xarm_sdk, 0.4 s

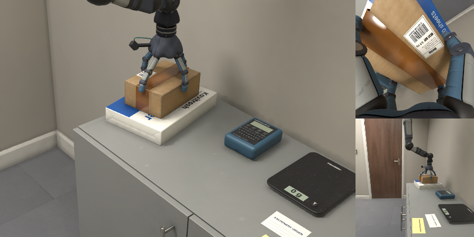R -31 273 120, 0 0 -100, -19 98 0, 150, tips 0 -109 130, 75 -1 147, 0 103 136, -74 -1 148. Base. Camera 1007 -700 858, -60 60 -52, 69 73 5
arm.set_servo_cartesian([-31.0, 273.0, 120.0, -179.9, 0.1, -169.0])
arm.set_gripper_position(850)
arm.move_thumb(0.0, -109.1, 130.2)
arm.move_index(75.4, -1.0, 147.4)
arm.move_middle(0.0, 103.2, 135.7)
arm.move_ring(-73.5, -1.0, 147.6)
base.move(0.0, 0.0, 0.0)

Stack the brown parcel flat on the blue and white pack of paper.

arm.set_servo_cartesian([-30.7, 275.2, 117.8, -179.8, 0.1, -169.0])
arm.move_thumb(0.0, -83.1, 142.8)
arm.move_index(20.7, -0.1, 142.8)
arm.move_middle(0.3, 59.3, 150.6)
arm.move_ring(-19.6, -0.3, 142.0)
base.move(0.1, 0.0, 0.0)
